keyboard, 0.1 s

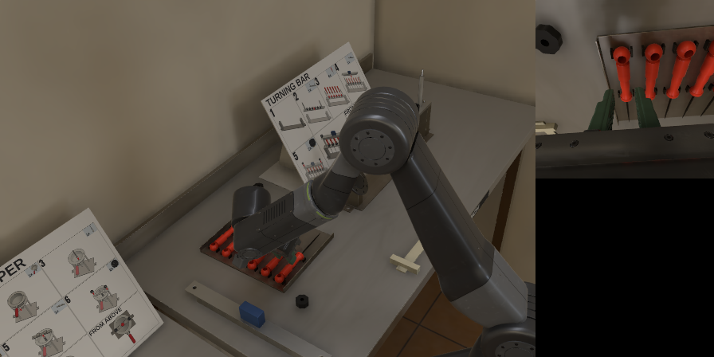R -38 900 917, 24 92 32, -81 0 59, 25. Base. Camera 962, -5 59 80, 100 9 0

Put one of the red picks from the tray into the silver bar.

> f9
